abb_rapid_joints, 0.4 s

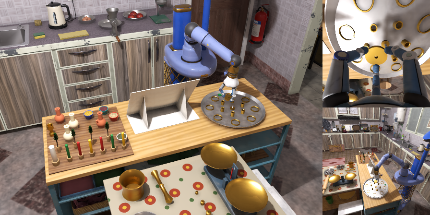R joints -148 -57 -121 87 -51 68 -18, 578 40 102, -2 0 -100, 57 82 -1, 49, tips 0 -30 146, 26 16 146, -32 18 146. Torso joints 592. Base. Camera 1953 -855 1176, -77 25 -59, 31 95 0
MoveAbsJ [-148.4,-56.7,-120.5,87.3,-51.0,67.5,-17.7], vmax, fine, tool0;
g_MoveTo 48.6;
Set_thumb [0.0,-29.8,146.2];
Set_index [26.0,15.7,146.0];
Set_middle [-32.0,18.1,146.1];
Set_torso [592.0];
Set_base [0.0,0.0,0.0];

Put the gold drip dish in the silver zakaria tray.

MoveAbsJ [-152.1,-63.6,-120.4,84.3,-57.3,66.4,-14.2], vmax, fine, tool0;
g_MoveTo 33.8;
Set_thumb [0.0,-19.2,143.0];
Set_index [14.1,7.7,141.9];
Set_middle [-18.5,8.6,141.9];
